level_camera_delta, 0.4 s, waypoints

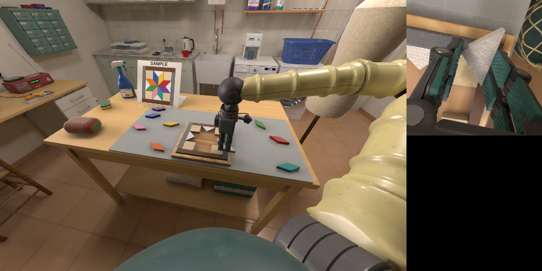R 94 409 413, 2 100 -1, -29 0 -96, 36. Base. Head -22 41. Camera 1361, 0 66 75, 100 0 0

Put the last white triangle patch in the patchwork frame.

R410504521500490502496 B500500500
